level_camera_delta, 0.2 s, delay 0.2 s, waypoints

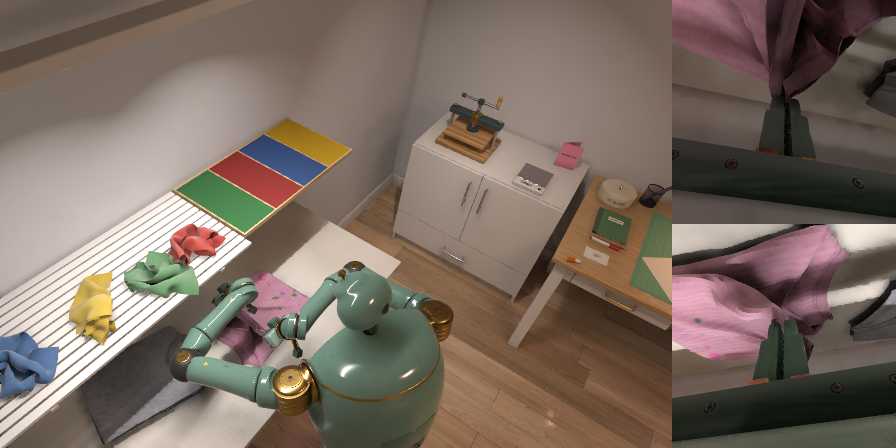R -121 1409 875, -48 80 35, -58 1 -81, 3. L -308 1407 1007, -53 76 38, -58 0 -81, 3. Base. Camera 2302, 5 70 71, 100 -8 0

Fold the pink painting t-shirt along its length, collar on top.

R487540485497499496502 L488541485497500496502 B500500500
